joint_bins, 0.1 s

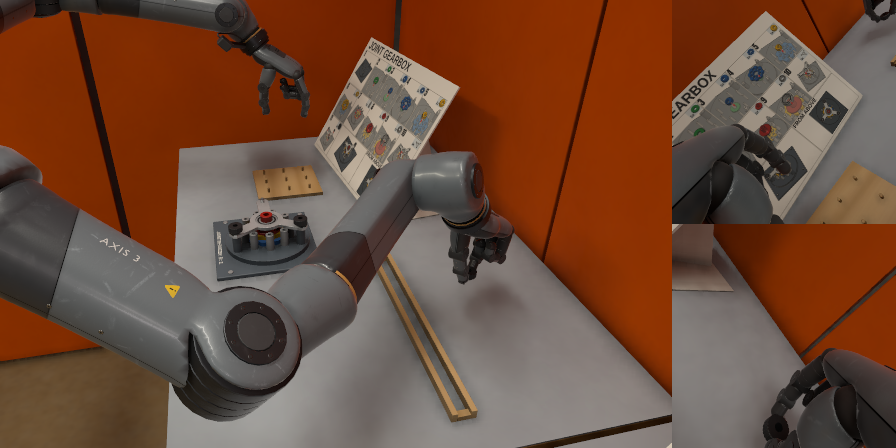R joints 38 42 -36 84 39 -60 26, 701 -232 64, 0 0 -100, 98 17 0, 9, tips 16 28 123, 25 63 125, 6 45 64, -13 42 57. L joints 69 79 -73 91 103 -43 -12, 660 319 164, 0 0 -100, -82 58 0, 45, tips 16 -4 124, 27 -88 125, 6 -44 75, -13 -41 67. Torso joints 642. Base. Camera 170 -708 559, 44 73 -52, 86 -51 0

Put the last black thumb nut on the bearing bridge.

128 126 126 142 121 117 140 0 128 128 128 128 128 128 128 128 128 128 128 128 128 128 128 128 128 128 128 120 128 128 128 128 128 128 128 128 128 128 128 128 128 128 128 128
